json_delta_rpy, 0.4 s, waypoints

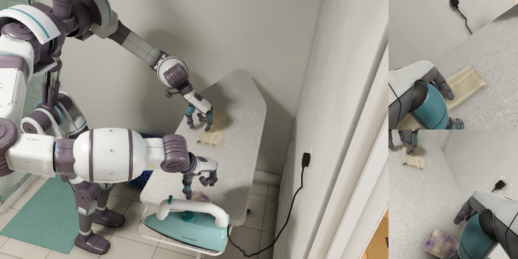R 728 -341 952, 1 0 -100, 60 80 0, 51, tips 21 9 153, 22 106 155, 9 55 92. L 616 61 906, -1 0 -100, -100 0 1, 27, tips 22 -25 153, 22 -91 154, 9 -54 92. Camera 911 -1093 1755, -22 78 -59, 96 28 1

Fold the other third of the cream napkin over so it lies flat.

{"right": {"position": {"x": 0.2, "y": 0.0, "z": 0.2}, "thumb": {"thumb_x": 0.0, "thumb_y": 0.1, "thumb_z": 0.0}, "index": {"index_x": 0.0, "index_y": 0.2, "index_z": 0.0}, "middle": {"middle_x": 0.0, "middle_y": 0.0, "middle_z": 0.1}}, "left": {"position": {"x": 24.0, "y": 0.3, "z": 4.9}, "rotation": {"roll": 0.1, "pitch": 2.3, "yaw": 0.0}, "thumb": {"thumb_x": -0.3, "thumb_y": 0.8, "thumb_z": 0.5}, "index": {"index_x": -0.1, "index_y": 0.2, "index_z": -0.1}, "middle": {"middle_x": -0.8, "middle_y": 0.0, "middle_z": 0.9}}}
